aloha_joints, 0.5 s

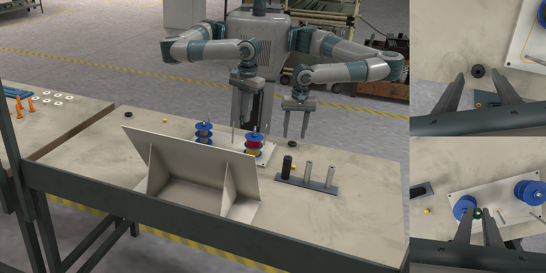R joints 93 12 -80 83 -88 101 -74, 635 10 178, 0 0 -100, -57 -82 1, 19. L joints 90 47 -95 124 -93 86 -94, 498 212 56, 0 0 -100, 15 -99 0, 60. Torso joints 681. Base. Camera 1898 99 787, -86 -16 -48, -20 98 2
[1.576, 0.819, -1.666, 2.163, -1.623, 1.492, -1.649, 0.47, 1.628, 0.203, -1.402, 1.446, -1.539, 1.759, -1.286, 0.15, 0.681, 0.000, 0.000, 0.000]

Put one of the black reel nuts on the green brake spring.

[1.576, 0.818, -1.666, 2.163, -1.622, 1.492, -1.648, 0.47, 1.619, 0.111, -1.413, 1.395, -1.556, 1.736, -1.249, 0.10, 0.681, 0.000, 0.000, 0.000]
